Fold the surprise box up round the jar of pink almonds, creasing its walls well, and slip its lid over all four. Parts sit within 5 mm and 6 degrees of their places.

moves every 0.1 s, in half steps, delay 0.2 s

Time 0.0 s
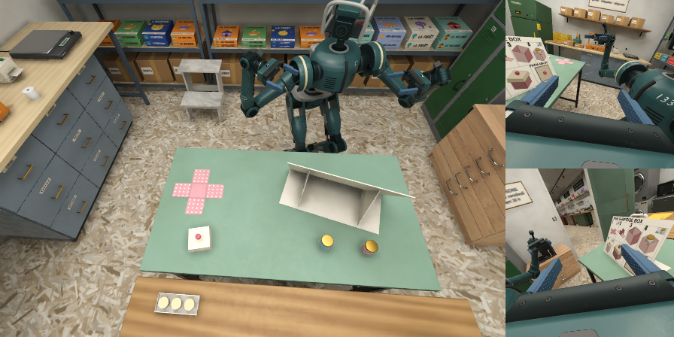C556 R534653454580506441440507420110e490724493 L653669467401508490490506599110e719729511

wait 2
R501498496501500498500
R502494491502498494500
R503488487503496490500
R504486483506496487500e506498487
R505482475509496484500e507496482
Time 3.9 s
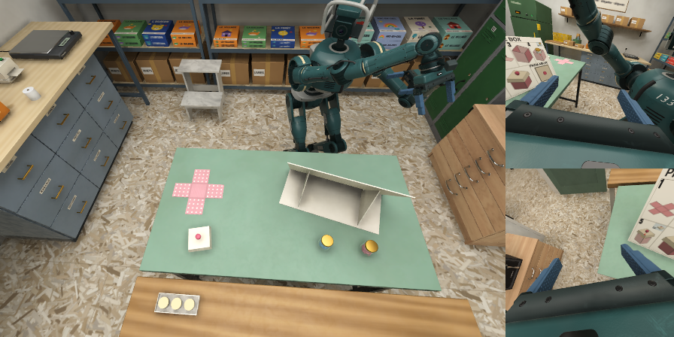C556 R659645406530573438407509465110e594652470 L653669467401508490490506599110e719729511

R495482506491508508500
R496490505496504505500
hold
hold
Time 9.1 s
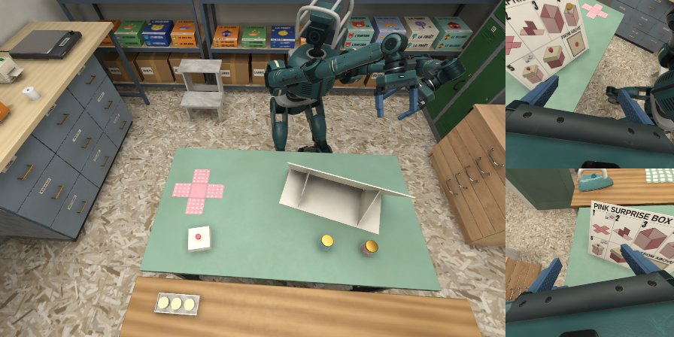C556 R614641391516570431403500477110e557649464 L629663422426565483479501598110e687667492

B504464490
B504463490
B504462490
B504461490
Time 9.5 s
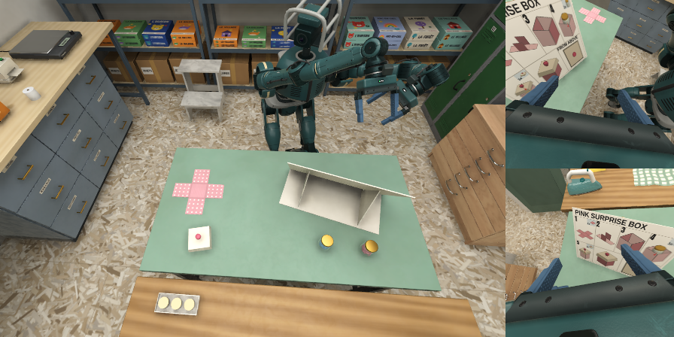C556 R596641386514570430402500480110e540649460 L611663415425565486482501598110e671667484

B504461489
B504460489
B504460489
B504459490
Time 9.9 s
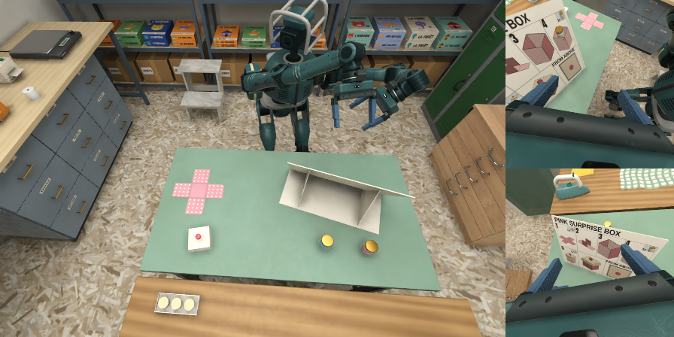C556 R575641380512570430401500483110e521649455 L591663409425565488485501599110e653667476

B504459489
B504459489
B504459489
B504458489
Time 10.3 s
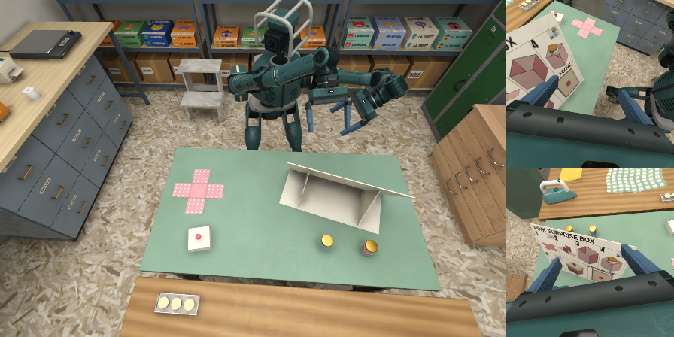C556 R553641375510570429401500487110e501649452 L570663403424565490488501599110e634667468

B504459489
B504459489
B504459489
B504459489
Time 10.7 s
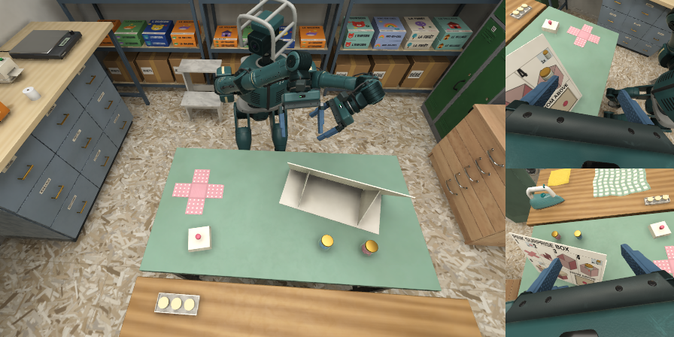C556 R530641370507570429401500490110e482649449 L548663398424565493491501600110e614667461

B504460489
B504461490
B504462490
B504462490
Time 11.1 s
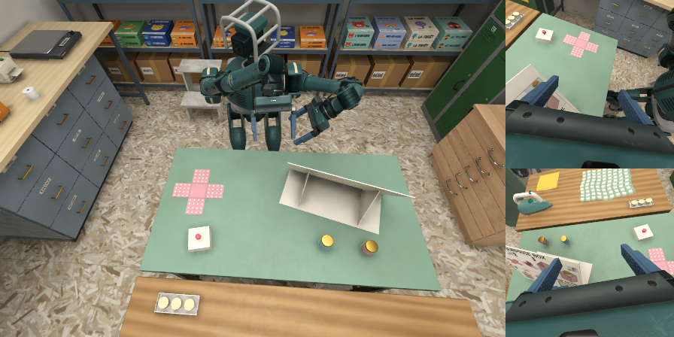C556 R508641367505570429400500493110e462649447 L527663394424565495495501600110e595667454

B504462490
B504463490
B504465491
B504466491
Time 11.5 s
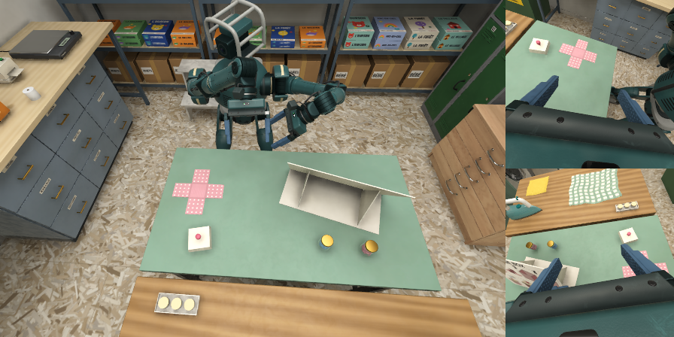C556 R487641364503570429400500496110e444649445 L507663390424565498498501600110e577667449

B503467491
B503469491
B503470492
B503471493
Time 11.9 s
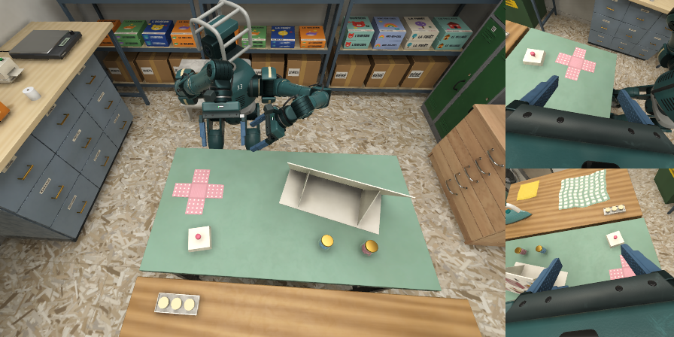C556 R469641362501570429400500499110e428649444 L489663388424565500500501600110e561667444

B503472493
B503474493
B503476493
B502478494
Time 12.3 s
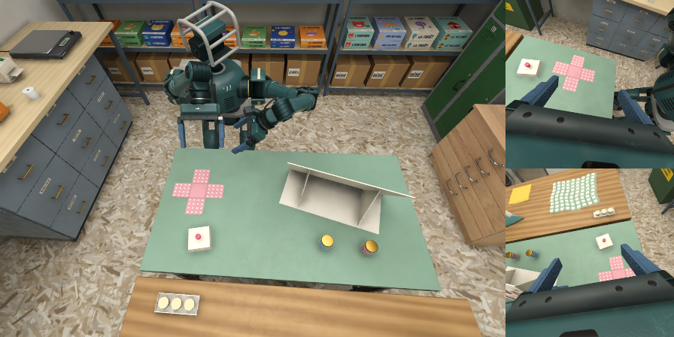C556 R453641360499570429400500501110e415649444 L474663386424565501503501600110e548667441

B502479495
B502481495
B502483495
B502485496
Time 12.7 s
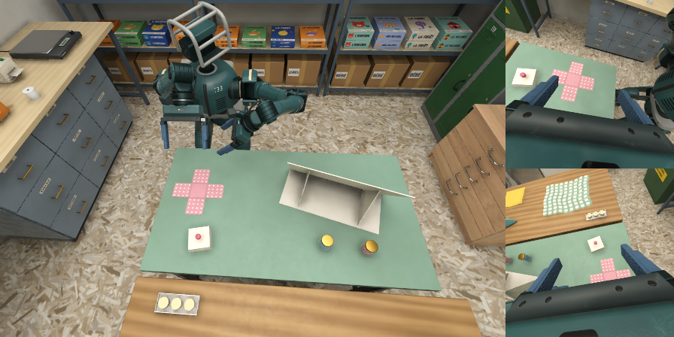C556 R441641360498570429400500503110e404649444 L463663385424565503504501600110e538667439

B501486496
B501488497
B501490497
B501493498
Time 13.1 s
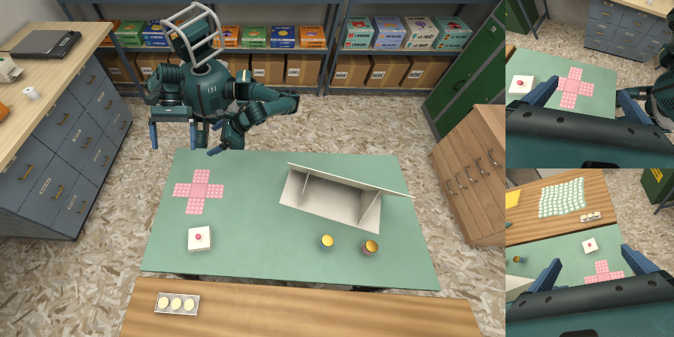C556 R433641359497570429400500504110e397649444 L455663384424565504506501600110e531667437

B501495499
B500496499
hold
hold
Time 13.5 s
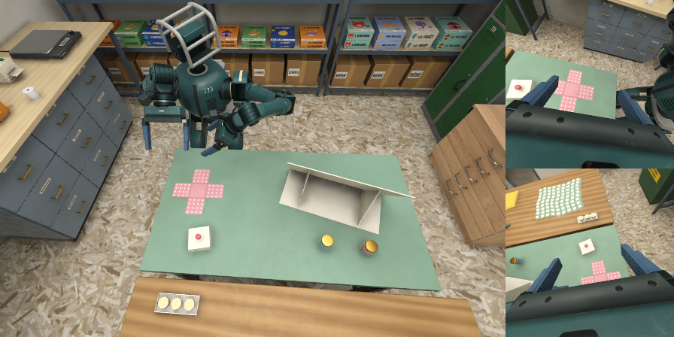C556 R429641359497570429400500504110e395649444 L451663384424565504506501600110e528667437

hold
hold
hold
R500528494 L501528493500500500496
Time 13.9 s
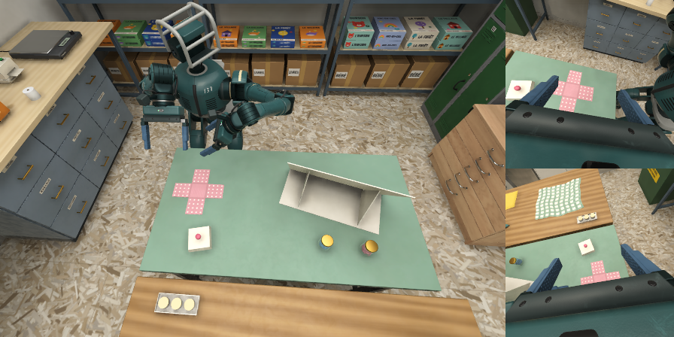C556 R429641359497570429400500505110e394649444 L451663384424565504506501600110e528667437

R502558489 L502558486
R502580483500500500495 L504578480500500500496
R502588486 L504582480500500500500
R502592486500500500493 L504590480500500500496
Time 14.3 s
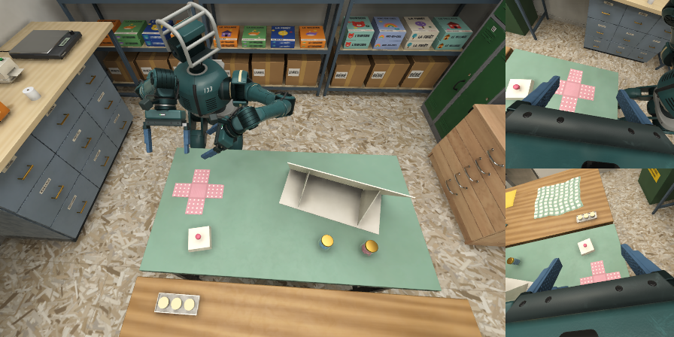C556 R429649357497570429400500505110e385657436 L451671382424565504506501600102e530672436

R499596483 L501598477
R502598483501500498497 L501598477500500500496e507538495
R502600483 L500596476e502536494
R500600482 L502594476500500500496e501532496
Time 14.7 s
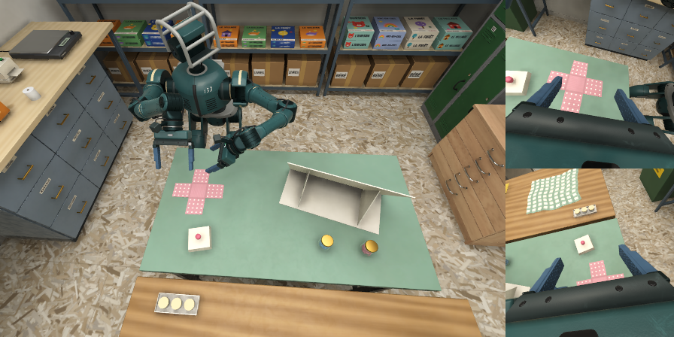C556 R429669354497570428400500505100e377670429 L451691378424565504506501600094e532681435

R502600483 L502594476e497536492
R502600483500500500495 L504592477500498500496
R502602483 L503594479
R500602482 L500584482
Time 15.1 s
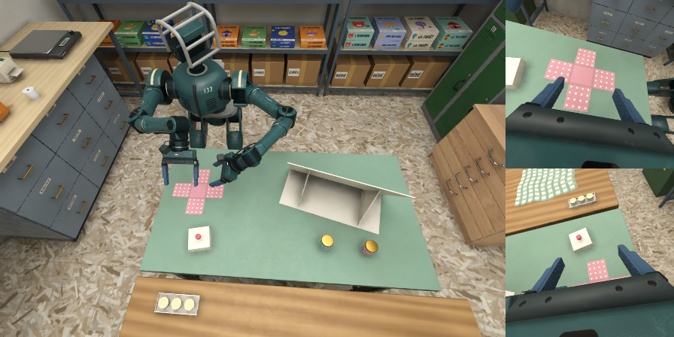C556 R429690350497570429400501505096e372683425 L452711372424565504506501600086e532689434

R500600482 L499548489
R499600483500498500495e496562499 L500514497
R499598486e500560500 L500498500500500500500
R500584487e500546503
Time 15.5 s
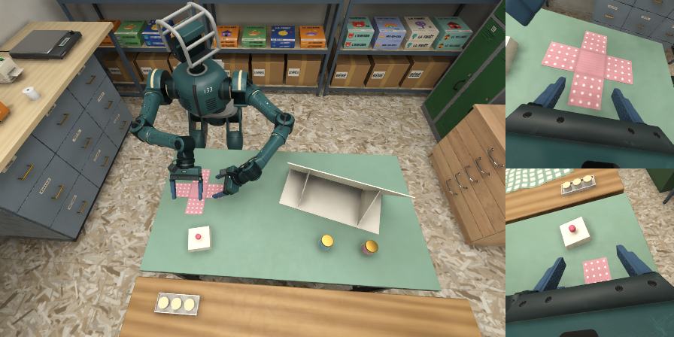C556 R429712346497570429400500505091e371696425 L452725369424565504506501600086e530694433

R501546493e502522501
R500514500e497504500
Re498498499
hold
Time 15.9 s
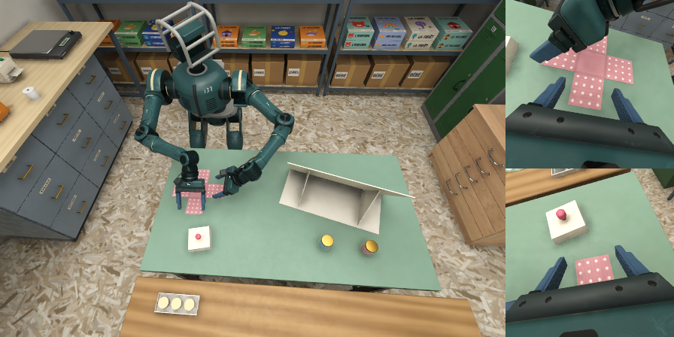C556 R429727344497570428400500504090e370702425 L452725369424565504506501600086e530694433

R500502497 L497506500
R502514491 L490522499
R503522487500502503500 L484538500
L489536498
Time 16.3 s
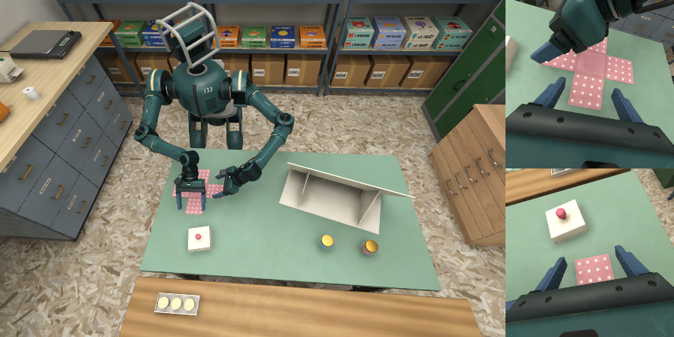C556 R429727344497570428400500504090e371702425 L451726369424565504506501600086e530695433

R501502498500500500500 L496524499
L497518500
L500516500
hold
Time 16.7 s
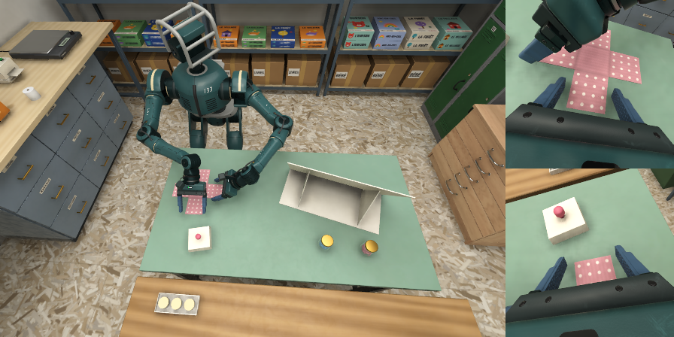C556 R429729343496570429400500505090e372702425 L449733369424565504506501600086e529698432

hold
L500508500500500497477
hold
hold
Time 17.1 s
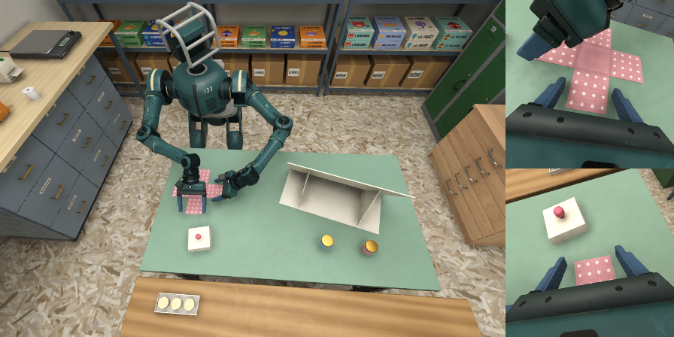C556 R429729343496570429400500505090e372702425 L449733369423564504506500600086e529698432

hold
hold
R500508500 L500502500496500499500
R500516500 L500494500490500499500
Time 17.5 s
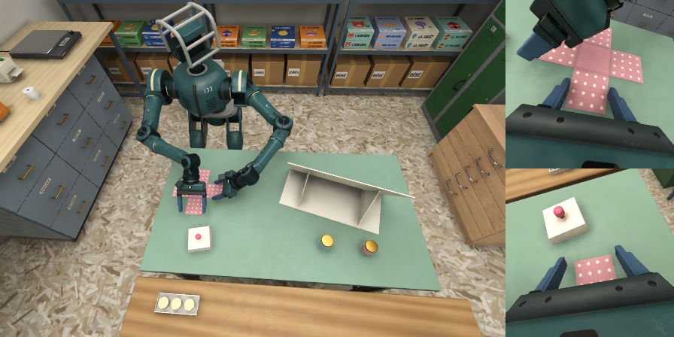C556 R429729343496570429400500505090e372702425 L449733369424565504506500600070e529698432

R500518500 L500492500490500499490
R500514500
R500508500
hold
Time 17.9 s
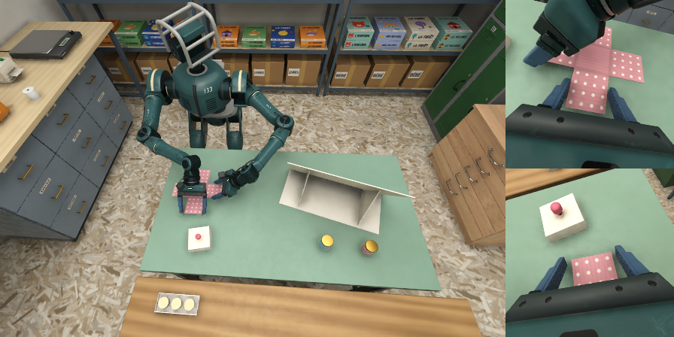C556 R429732343496570429400500505090e372704425 L449732369424565501506506600070e530697433

R500500500500500500483
hold
hold
hold
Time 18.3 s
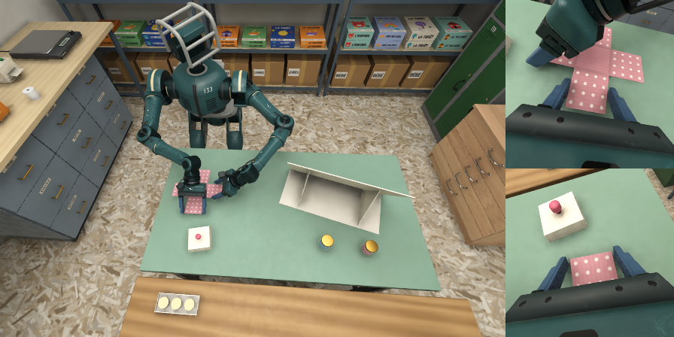C556 R429733343496570429400499505075e372704426 L449732369424565501506506600070e531697433

hold
R500498500500500500497 L499502502503500500500
R502494501 L499504502506500500500
R502484501 L500508500507500501500
R502476504 L500510500507500501500
R501468511 L498510499
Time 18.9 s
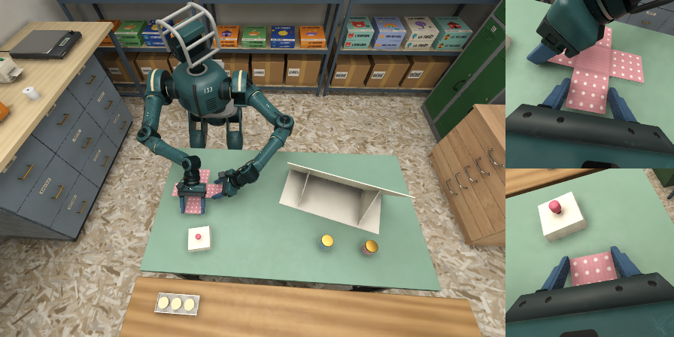C556 R429732343496570429400499505075e372704425 L449732369424565502505503600070e530698433

R502462520
R503460527 L500508500501500498500
R503464534 L500506500
R503468539
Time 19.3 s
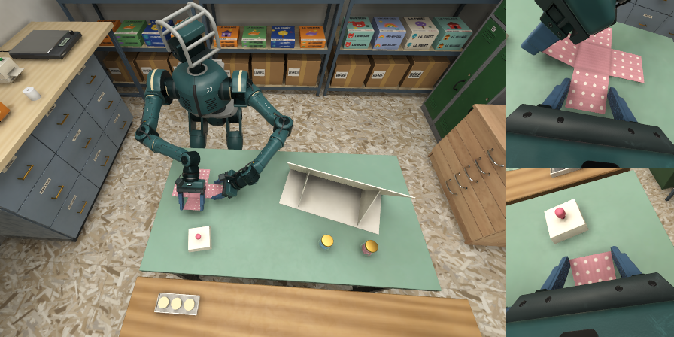C556 R429725346496570428400499505076e370700425 L449733369424565504506501600070e529698432

R502474544
R501482545
R501490545
R502500547
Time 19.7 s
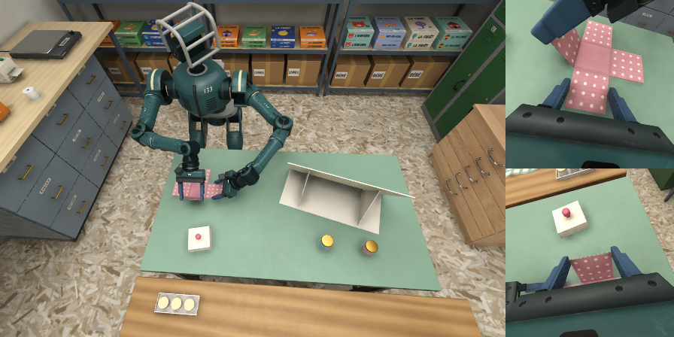C556 R430718354497569428400500504075e366699425 L449733369424565505507500600070e529698432

R502508549
R504516548
R504524545503502500500e486498501
R503532539e486498501
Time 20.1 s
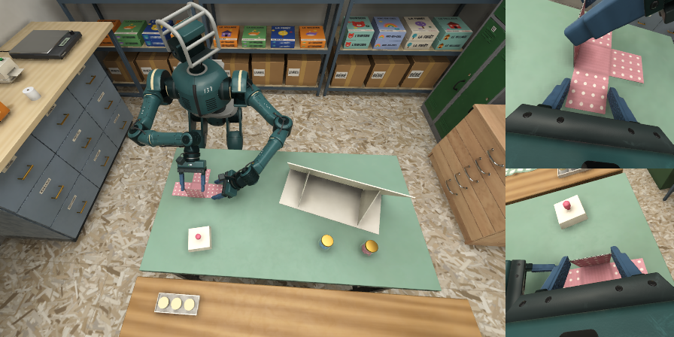C556 R430717365497569428400500504075e363700425 L449733370424565505507500600070e529698432

R504538535
R505546531e493514502
R505550525e494502500
R504546517e494502500 Le498494499
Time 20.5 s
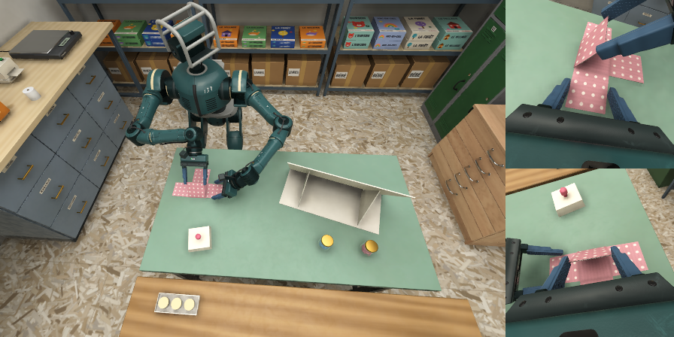C556 R431723374496569428400499505075e361701426 L449733369424565504506500600070e529698432

R503538508
R502530504
R502522501
R501514498
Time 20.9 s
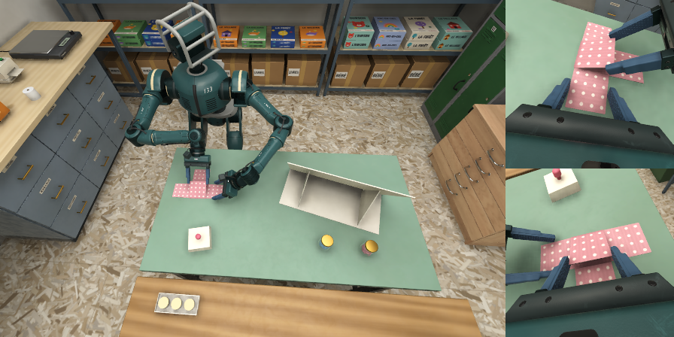C556 R431731378496570428400499505075e360702426 L449733369424565503505500600070e529697432

hold
hold
hold
hold
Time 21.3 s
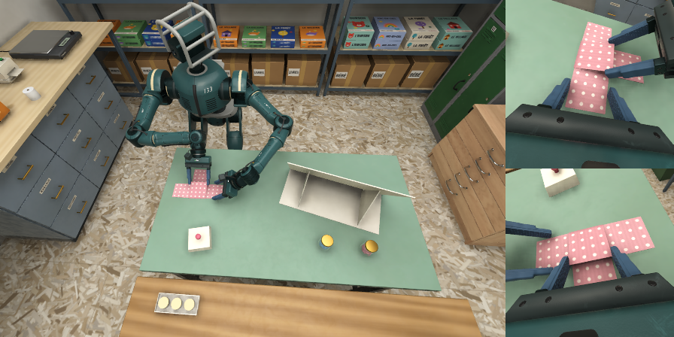C556 R431733378496570428400500505075e359703426 L449733369424565503505500600070e529697432

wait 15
R501500496
R501482490
R500462482
R500454476
R501456472
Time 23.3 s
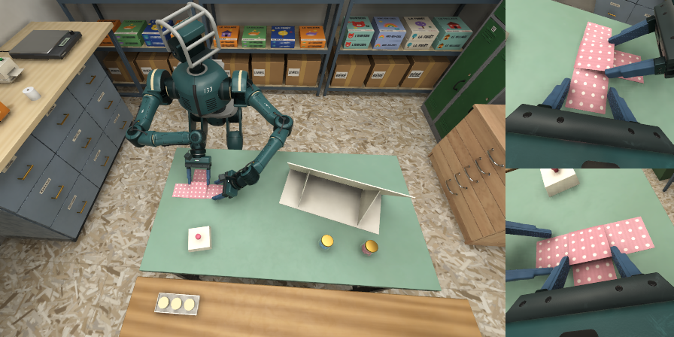C556 R431730377496570429400499505075e360701426 L449733369424565503505500600070e529697432

R500460466
R500464460
R498472456
R498480453
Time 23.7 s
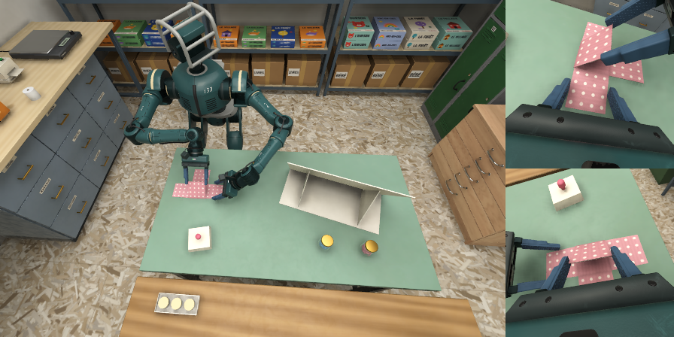C556 R431721371496570429400499504076e361696425 L449733369424565504506501600070e529697432

R497488461
R499492470
R498494480
R499496486
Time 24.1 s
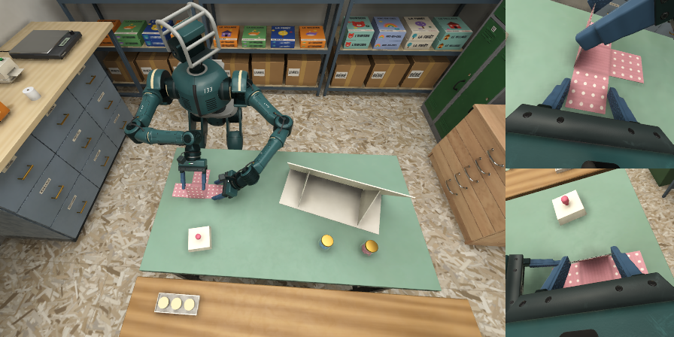C556 R431718363496571429400500505076e363694425 L449733369424565504505501600070e529697432

hold
R500498497498500499514
R500500500498500499509
R500500500
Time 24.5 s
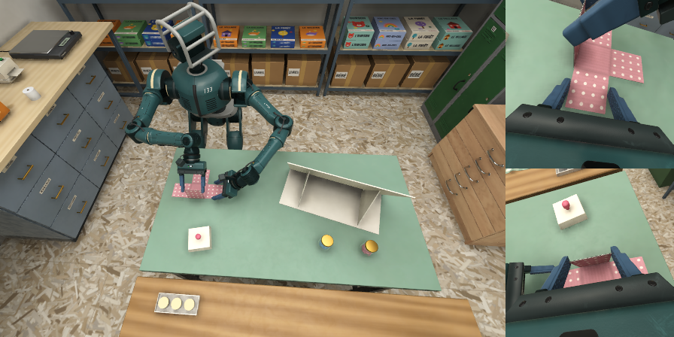C556 R430717360496570429400499505075e364694425 L449733369424565503505501600070e529697432

hold
R499502504
R500502534
R499504565500496500486
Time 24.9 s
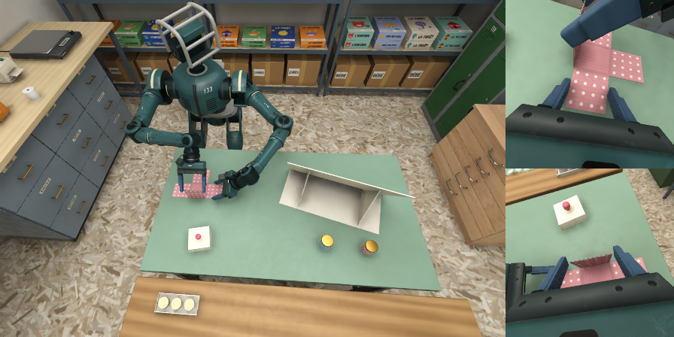C556 R430717360497570429400500505084e363694425 L449733369424565504505500600070e529697432

R501506572499484502500
R501510567499472502481
R499514562500466500500
R500514561498466499482
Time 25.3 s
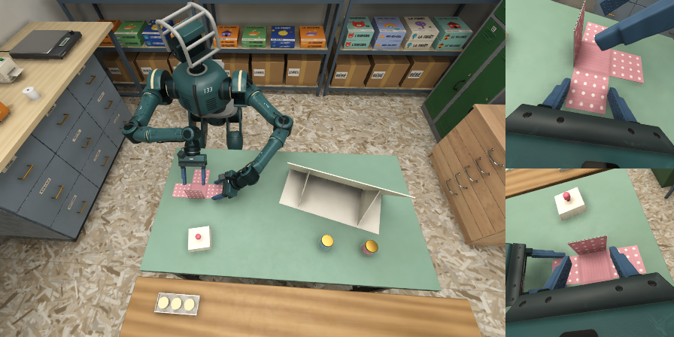C556 R431718373502569428400500497066e356696426 L449733369424565504505500600070e529697432

R502514559498466499500
R503514561500464500482
R502514559500464500500
R500514558498466499482
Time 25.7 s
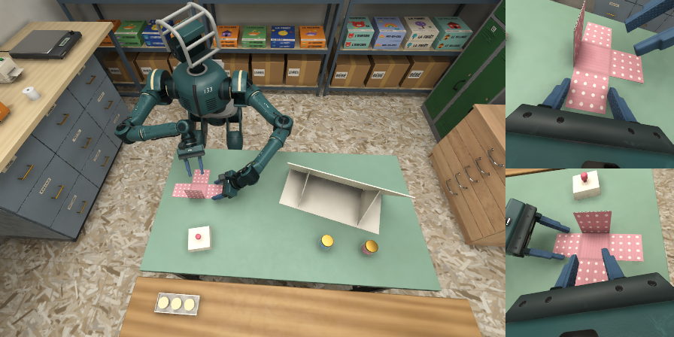C556 R431721386521568430404500472039e345699429 L449733369424565504505500600070e529697432

R500516555498466499500
R501522551498464499486
R503534542498464499500
R504544535498468499500e461522524
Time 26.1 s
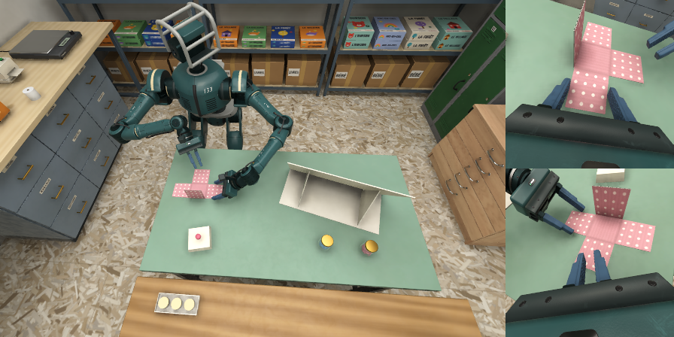C556 R431724399539567437415500448012e335703433 L449733369424565504505500600070e529697432

R503532521500480500500
hold
hold
hold
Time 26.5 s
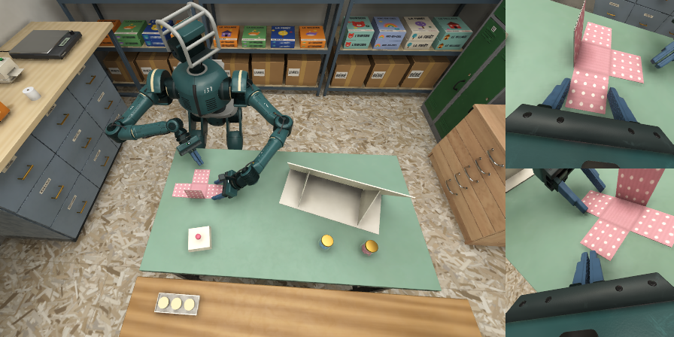C556 R431731405550566444426500433003e330706437 L449733369424565504505500600070e529697432

hold
R500500500
R500504500 L500502500508500499500
R500508503498500499500 L500496497523500498500
R499510502 L500494497531502498500
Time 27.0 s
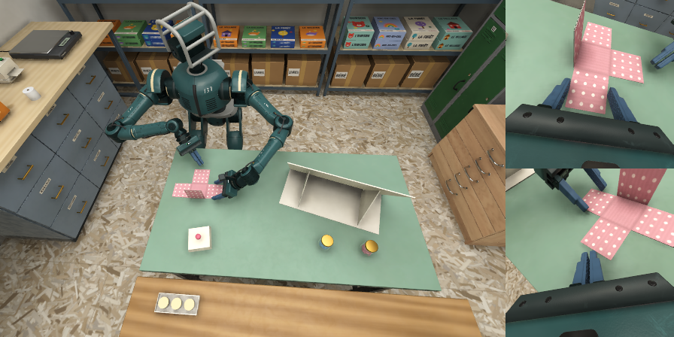C556 R431731405550566444426500433003e330707437 L449733369424565505505499600070e529697432

R500508497 L500494497531500498500
R499506489 L500496497524500497500
R498506477 L500500500513500498500
R497506473
